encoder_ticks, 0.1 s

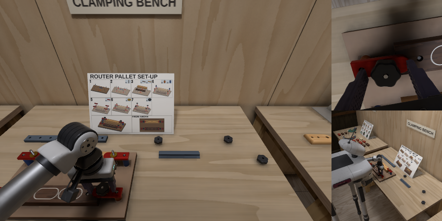R joints -103 89 79 135 84 98 144, 514 200 86, 1 0 -100, -7 100 0, 60. Torso joints 554. Base. Head 0 37. Camera 257 0 581, 80 0 -60, 0 -100 0
875,3055,2952,3581,3001,3166,3690,60,554,0,0,2048,2048,2465

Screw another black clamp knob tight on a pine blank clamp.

876,3060,2942,3580,2991,3169,3688,60,554,0,0,2048,2047,2465
